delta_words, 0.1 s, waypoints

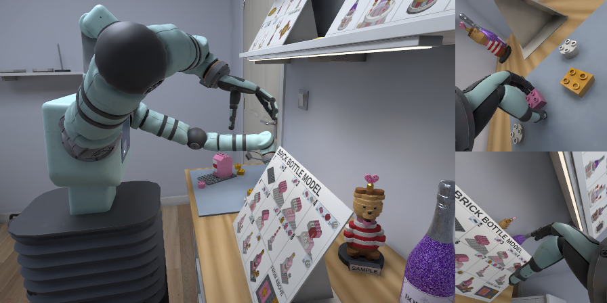R 55 121 641, 21 95 -23, 97 -23 -7, 81, tips 13 -10 103, 18 89 104, 3 89 105. L 170 479 1030, 0 100 1, -30 0 95, 46, tips 13 -10 105, 18 -68 105, 4 -69 105. Base. Camera 504, 0 29 96, 100 2 0

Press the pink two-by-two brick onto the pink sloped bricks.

R right 0 tipaway 0t500500500 L right 0 tipaway 0 close 11t500494500i500505500m500508500 B500500500
